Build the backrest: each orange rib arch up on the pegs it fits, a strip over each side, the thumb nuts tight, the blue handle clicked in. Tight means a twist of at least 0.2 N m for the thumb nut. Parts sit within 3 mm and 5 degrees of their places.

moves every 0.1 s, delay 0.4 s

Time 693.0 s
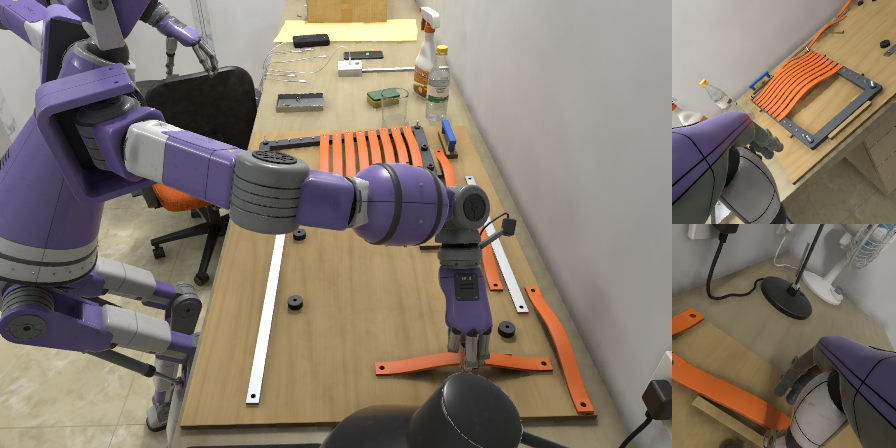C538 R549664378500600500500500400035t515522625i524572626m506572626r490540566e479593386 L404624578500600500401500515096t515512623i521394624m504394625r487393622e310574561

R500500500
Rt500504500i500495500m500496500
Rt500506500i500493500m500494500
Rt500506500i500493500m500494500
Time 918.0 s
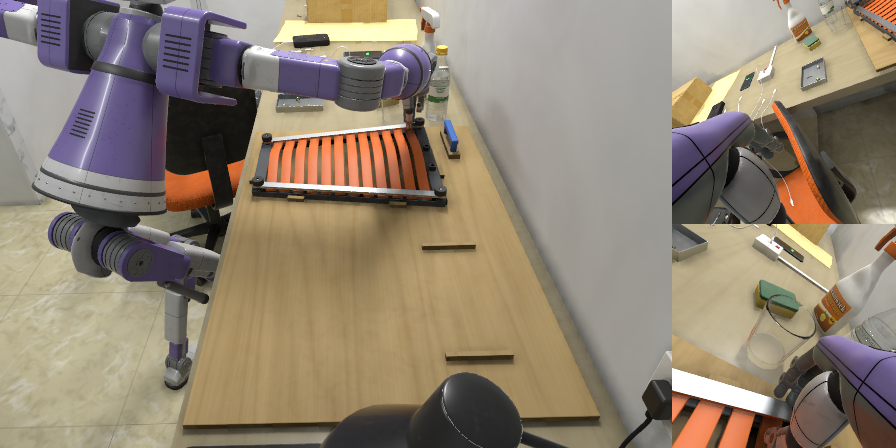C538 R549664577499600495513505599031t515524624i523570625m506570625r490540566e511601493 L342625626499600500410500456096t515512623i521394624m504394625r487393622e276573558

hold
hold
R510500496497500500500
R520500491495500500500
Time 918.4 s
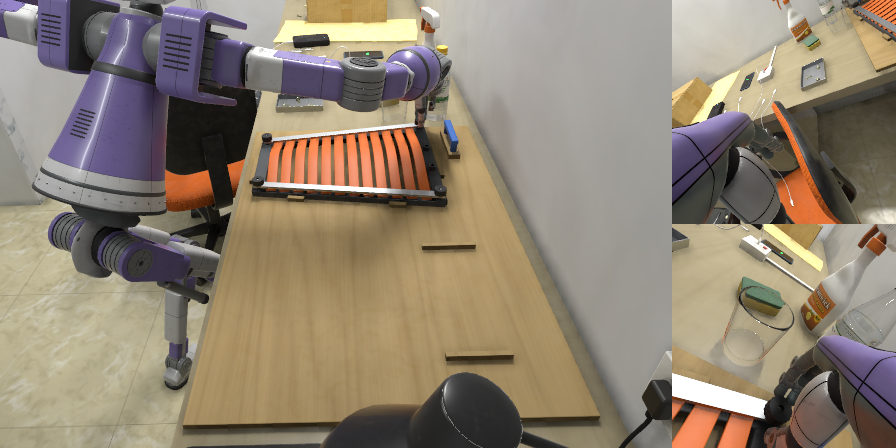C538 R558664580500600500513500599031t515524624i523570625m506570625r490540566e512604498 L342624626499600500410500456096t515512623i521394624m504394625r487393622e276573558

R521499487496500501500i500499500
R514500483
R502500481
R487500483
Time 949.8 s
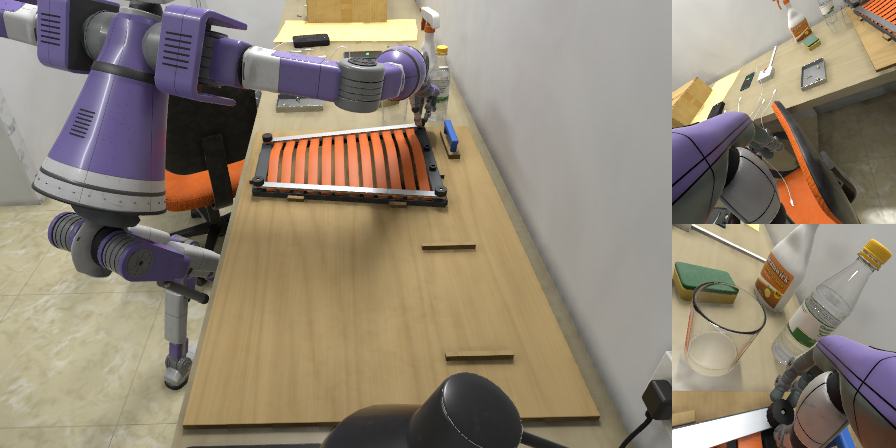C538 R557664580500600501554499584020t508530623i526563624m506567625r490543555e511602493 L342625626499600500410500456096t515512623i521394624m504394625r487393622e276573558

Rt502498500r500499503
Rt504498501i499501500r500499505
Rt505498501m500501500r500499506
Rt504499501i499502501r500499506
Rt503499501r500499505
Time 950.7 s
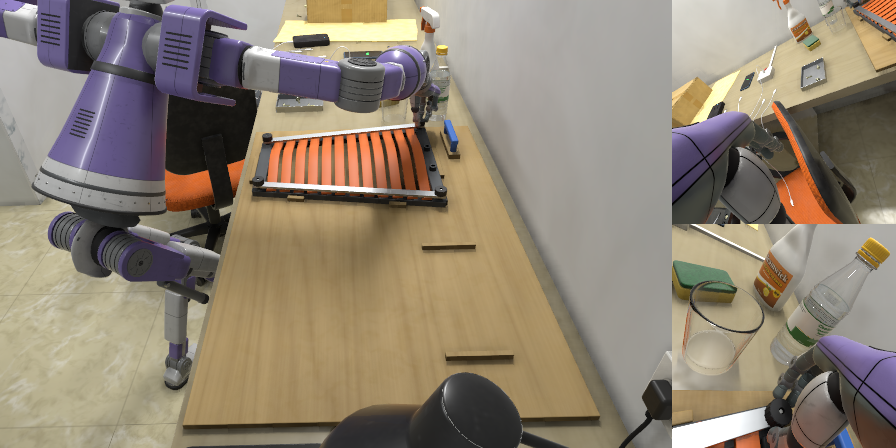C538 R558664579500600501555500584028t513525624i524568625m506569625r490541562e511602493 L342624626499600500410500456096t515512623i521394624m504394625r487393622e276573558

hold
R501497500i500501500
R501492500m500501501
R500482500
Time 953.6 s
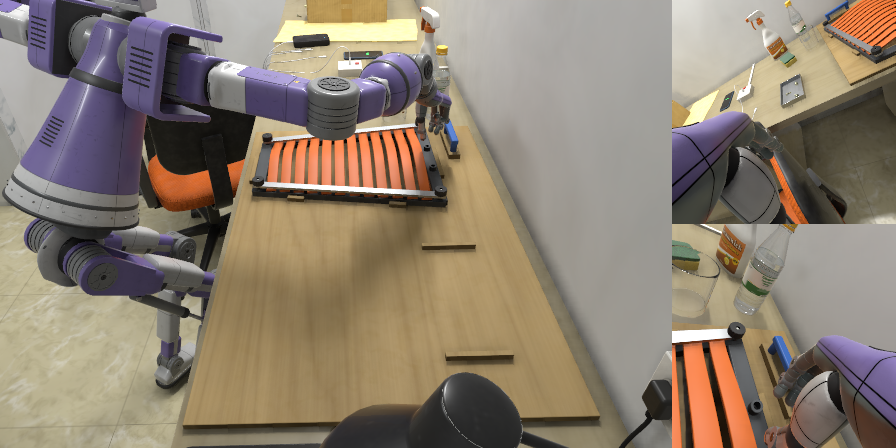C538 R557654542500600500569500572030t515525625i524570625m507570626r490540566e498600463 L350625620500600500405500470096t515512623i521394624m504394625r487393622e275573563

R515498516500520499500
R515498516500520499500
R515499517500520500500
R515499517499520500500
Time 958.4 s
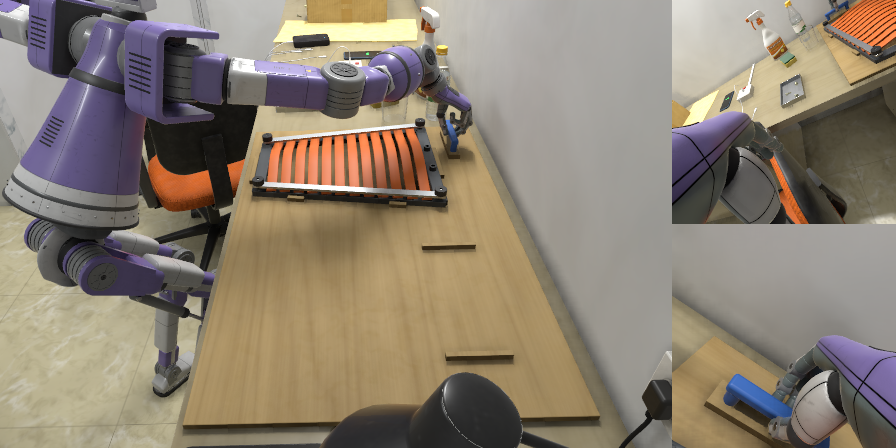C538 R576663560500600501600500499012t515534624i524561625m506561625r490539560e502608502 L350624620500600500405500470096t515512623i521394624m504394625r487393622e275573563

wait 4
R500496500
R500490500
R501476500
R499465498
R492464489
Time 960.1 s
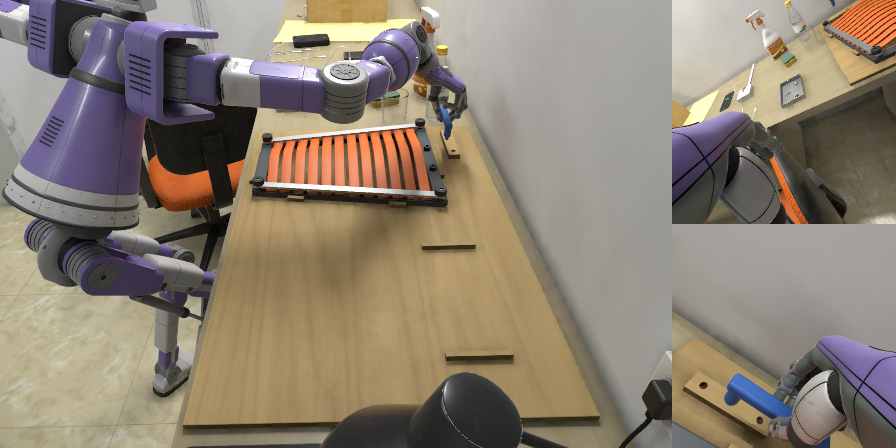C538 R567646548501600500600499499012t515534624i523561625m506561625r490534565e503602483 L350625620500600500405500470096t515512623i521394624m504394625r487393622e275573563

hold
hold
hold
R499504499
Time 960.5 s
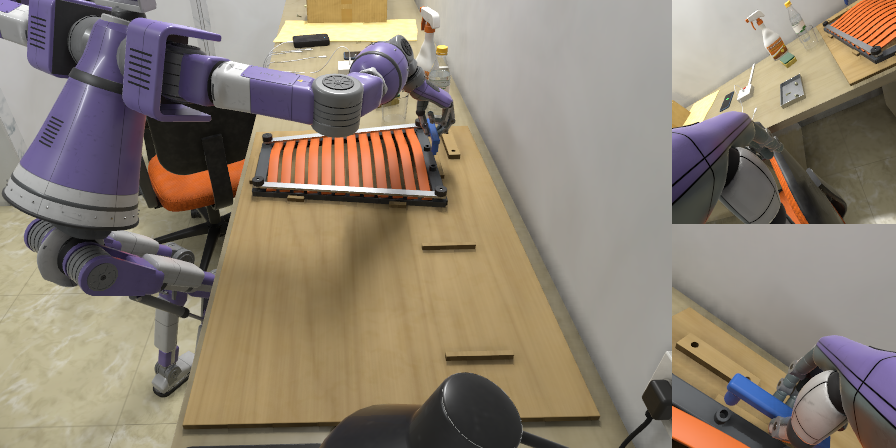C538 R559652537501600499600499500012t515534624i523561625m506561625r490534565e500602469 L350624620500600500405500470096t515512623i521394624m504394625r487393622e275573563

R499507498500500499500
R499507498
R500505499
R500504500
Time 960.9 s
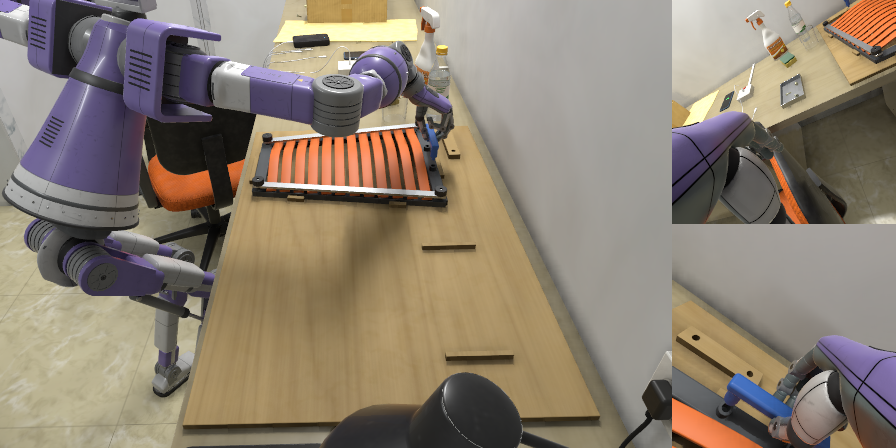C538 R559653537500600499600500500012t515534624i523561625m506561625r490534565e500601469 L350624620500600500405500470096t515512623i521394624m504394625r487393622e275573563

R500503500
R500503500
R500503500
R500504500
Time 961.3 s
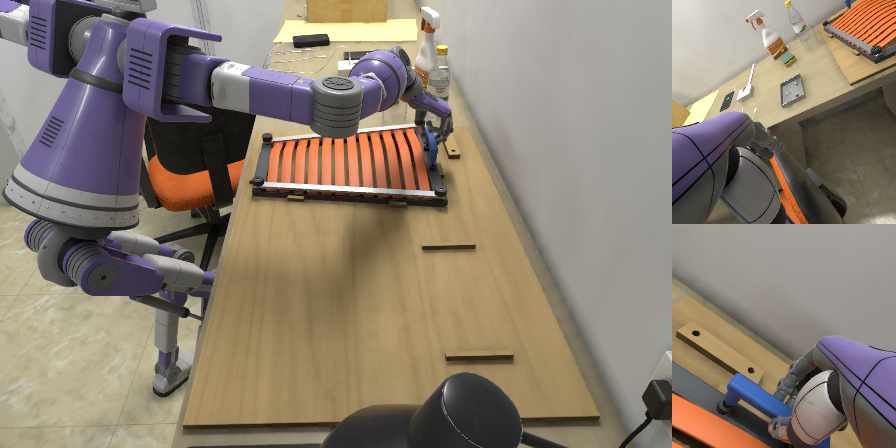C538 R558656536501600499600499500012t515534624i523561625m506561625r490534565e500602468 L350624620500600500405500470096t515512623i521394624m504394625r487393622e275573563

R500504500
hold
hold
hold
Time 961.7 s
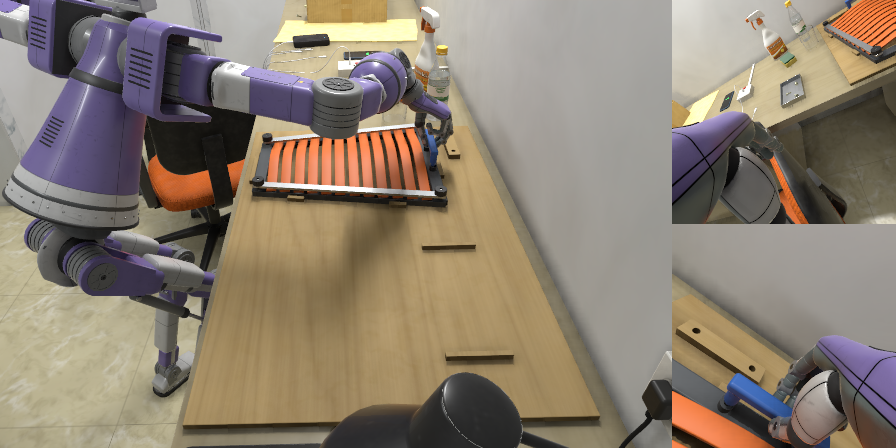C538 R558657536501600499600499500012t515534624i523561625m506561625r490534565e500602468 L350624620500600500405500470096t515512623i521394624m504394625r487393622e275573563

R500502500
R500504500
R500505500
R500505500
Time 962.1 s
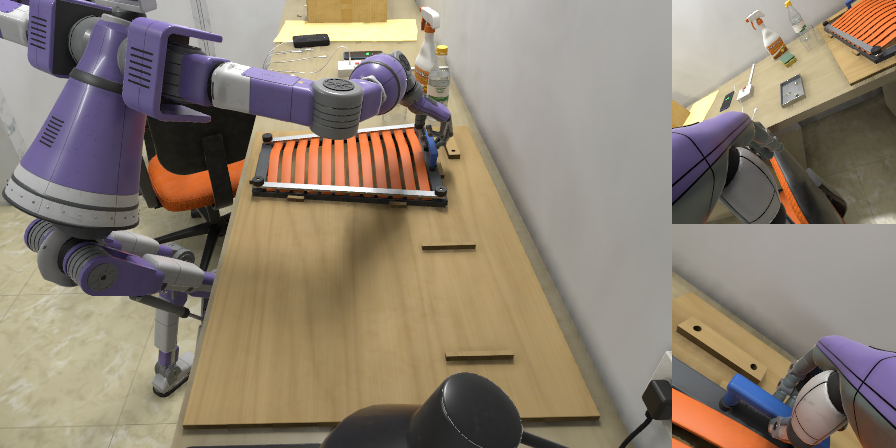C538 R558658536501600499600499500012t515534624i523561625m506561625r490534565e500603468 L350624620500600500405500470096t515512623i521394624m504394625r487393622e275573563

R500505500
R500506500
hold
hold
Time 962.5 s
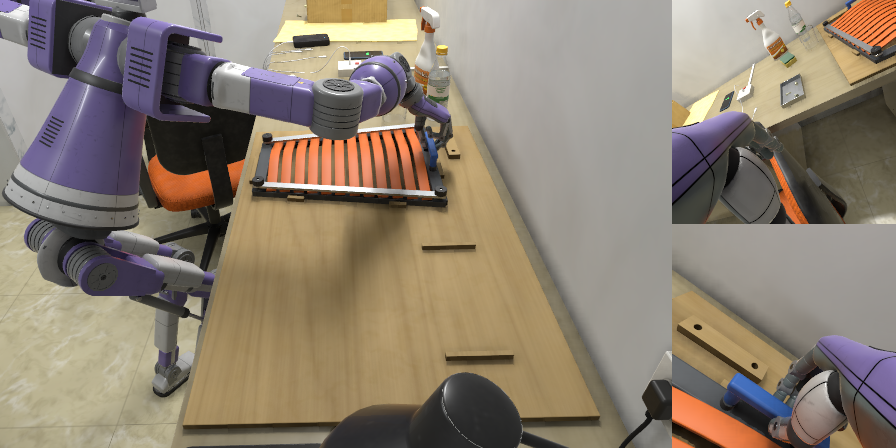C538 R558659536501600499600499500012t515534624i523561625m506561625r490534565e500603469 L350624620500600500405500470096t515512623i521394624m504394625r487393622e275573563

R500502500
R500500500
R500498500
R500497500
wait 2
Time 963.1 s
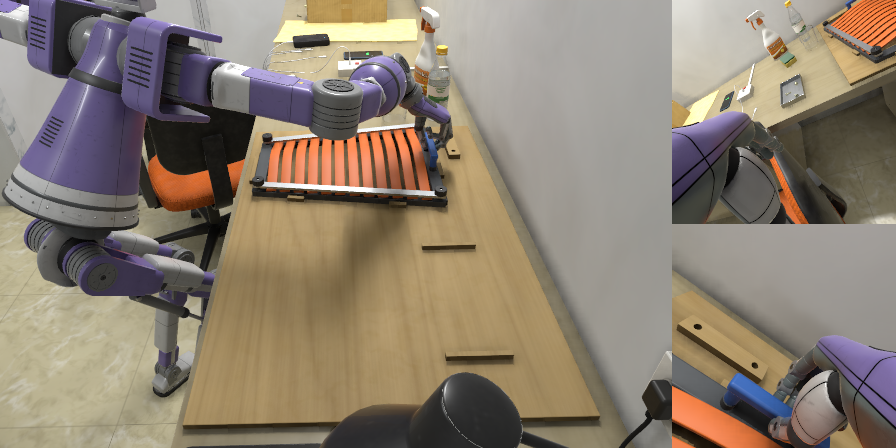C538 R558660536502600499600498500012t514534624i523561625m506561625r490534565e500603469 L350625620500600500405500470096t515512623i521394624m504394625r487393622e275573563

R500499500t502514495i499493498m500493497
R500500500t500501500i500499500m500499500
Rt500499500i500501500m500501500
Rt500499500i500502500m500502500
R499498500t500499500i500502500
R499492500t500498500i500503500m500502500
R499476500t500492500i500508500m500508500r500502501
R496461500t501487500i500513500m500513500r500504501
R483457500t501489500r500504501
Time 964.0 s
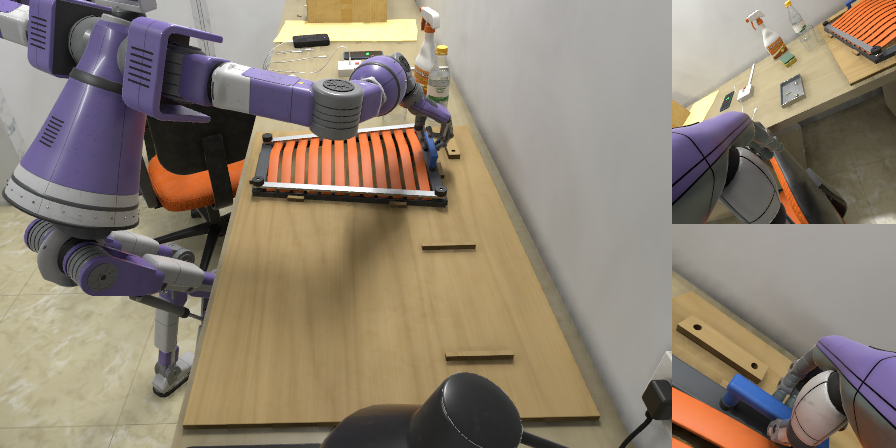C538 R558659536501600499600499500017t514531624i523563626m506563626r490534565e500603469 L350624620500600500405500470096t515512623i521394624m504394625r487393622e275573563

R470461499r500503501
R465471499t500497500i501501500r500502501
R468479499
R481491500
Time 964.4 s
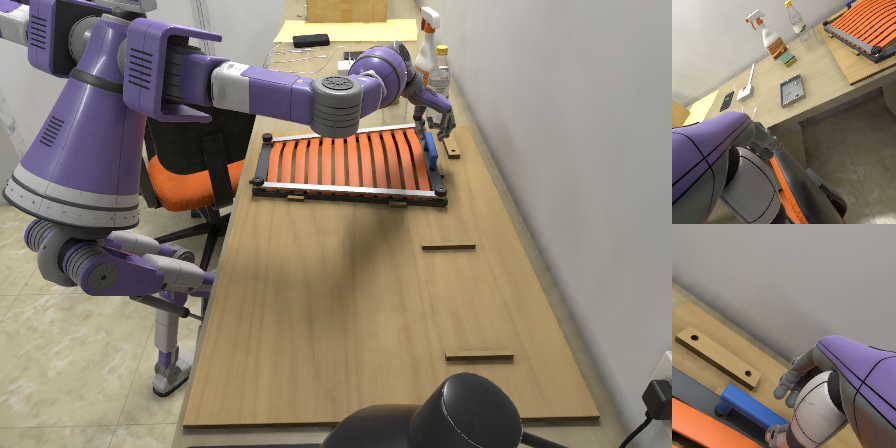C538 R558653536501600499600499500027t514526625i523569626m506568626r490535565e500601468 L350624620499600500405500470096t515512623i521394624m504394625r487393622e275573563

R493497500
hold
hold
hold
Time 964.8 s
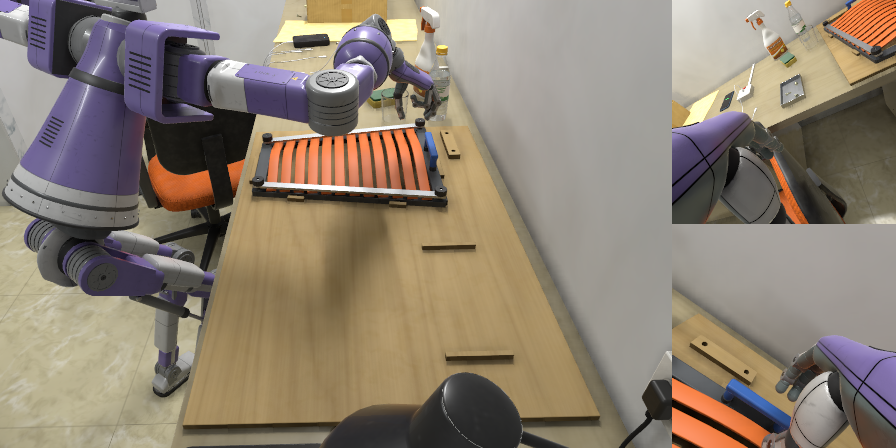C538 R545638536502600499600498500045t515517625i524577626m506577626r490540566e499598464 L350625620500600500405500470096t515512623i521394624m504394625r487393622e275573563

hold
hold
hold
hold
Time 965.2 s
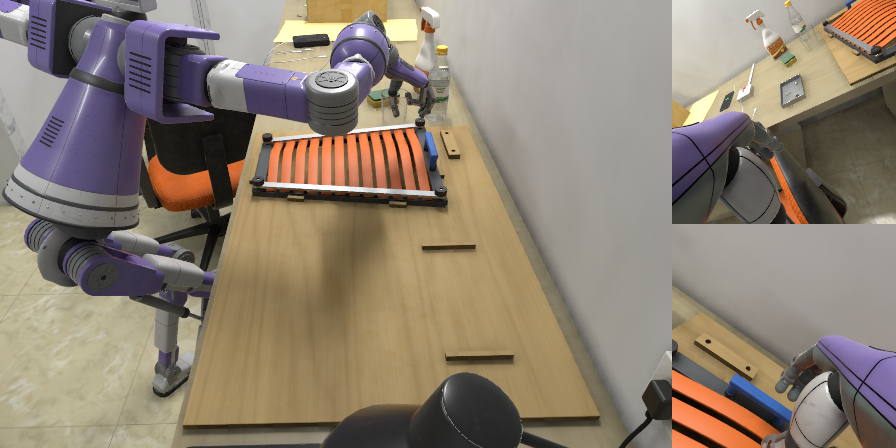C538 R543637536501600499600499500045t515517625i524577626m506577626r490540566e498597463 L350625620499600500405500470096t515512623i521394624m504394625r487393622e275573563

hold
hold
hold
hold
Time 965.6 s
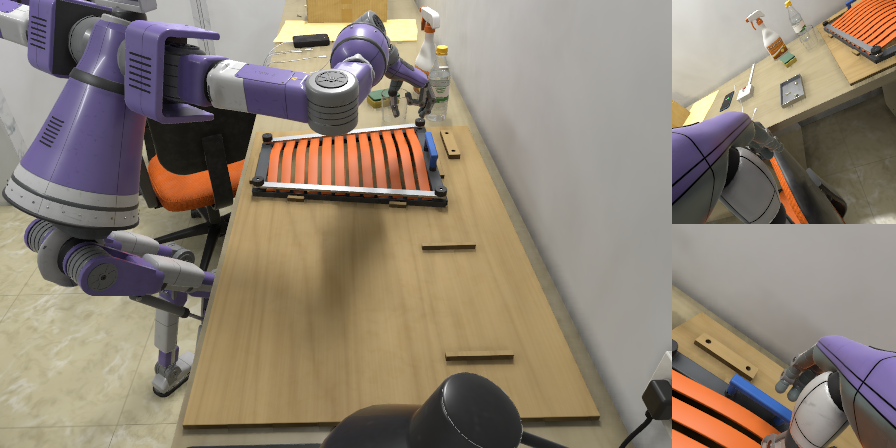C538 R543637536501600499600499500045t515517625i524577626m506577626r490540566e498597463 L350624620500600500405500470096t515512623i521394624m504394625r487393622e275573563

hold
hold
hold
hold
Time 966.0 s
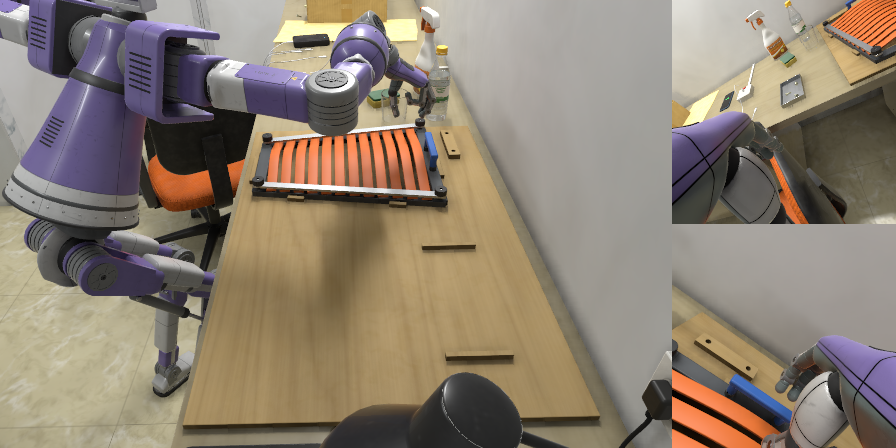C538 R543637536501600499600499500045t515517625i524577626m506577626r490540566e498597463 L350624620500600500405500470096t515512623i521394624m504394625r487393622e275573563

done
